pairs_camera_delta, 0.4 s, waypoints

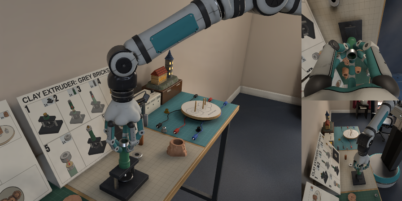R -78 130 773, -2 91 41, -5 41 -91, 23, tips 0 -20 146, 18 -7 146, 12 15 145, -11 16 146, -19 -6 146. Camera 584, 2 -91 -41

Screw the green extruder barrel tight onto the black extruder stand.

position x=+0 y=+0 z=+0 rotation rx=-0.1 ry=+0.4 rz=+0.2 grip=-14 thumb thumb_x=+0 thumb_y=+14 thumb_z=-8 index index_x=-19 index_y=+12 index_z=-13 middle middle_x=-15 middle_y=-13 middle_z=-11 ring ring_x=+7 ring_y=-20 ring_z=-12 little little_x=+21 little_y=-1 little_z=-12
